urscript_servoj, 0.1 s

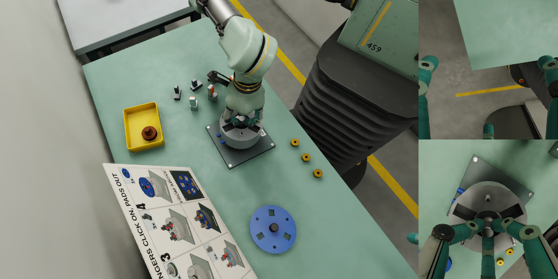R joints 106 42 -99 113 -112 106 57, 450 -189 115, 0 -1 -100, -94 34 -1, 11, tips 0 -14 146, 11 7 146, -12 6 147. L joints 121 50 -105 96 -111 120 -86, 487 304 217, 0 0 -100, 0 -100 0, 142, tips 0 82 147, 71 -41 147, -71 -41 147. Torso joints 281. Base. Camera 731 3 689, -28 -34 -90, -68 73 -6
servoj([1.8571, 0.7292, -1.7343, 1.9770, -1.9579, 1.8416, 0.9946]) # right
rq_move(235) # right
set_thumb([0.000, -0.014, 0.146]) # right
set_index([0.011, 0.007, 0.146]) # right
set_middle([-0.012, 0.006, 0.147]) # right
servoj([2.1073, 0.8658, -1.8285, 1.6675, -1.9315, 2.0927, -1.5038]) # left
rq_move(0) # left
set_thumb([0.000, 0.082, 0.147]) # left
set_index([0.071, -0.041, 0.147]) # left
set_middle([-0.071, -0.041, 0.147]) # left
set_torso([0.281])
set_base([0.000, 0.000, 0.0000])

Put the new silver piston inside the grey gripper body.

servoj([1.8401, 0.7305, -1.7378, 1.9833, -1.9698, 1.8289, 1.0064]) # right
rq_move(254) # right
set_thumb([0.000, 0.004, 0.136]) # right
set_index([-0.010, -0.007, 0.130]) # right
set_middle([0.012, -0.007, 0.130]) # right
